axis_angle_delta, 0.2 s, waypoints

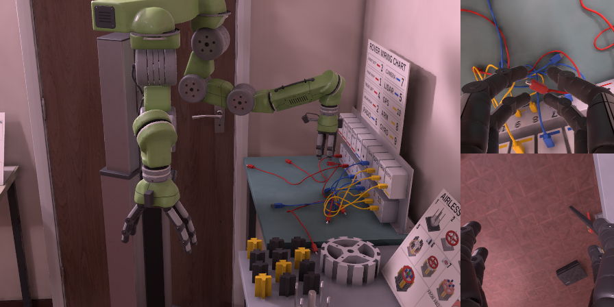R 297 -618 265, 0 0 -100, 100 7 0, 126, tips 18 -74 147, 18 74 147, -18 74 147, -18 -74 147. L 489 260 175, 0 1 -100, -5 100 1, 21, tips 19 18 147, 18 -19 147, -18 -15 146, -18 16 146. Base. Camera 847 -1629 918, -33 87 -37, 93 36 1

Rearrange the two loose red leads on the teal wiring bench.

right position: 0.0 0.0 0.0; rotation: -0.38 -0.04 0.93 0.4
left position: 3.6 -3.5 1.2; rotation: -0.40 -0.53 0.74 0.8; gripper: 2.1; index: 0.0 0.0 0.0; middle: 0.0 -0.3 0.1; ring: 0.0 0.3 0.1
base: 0.0 0.0 0.0
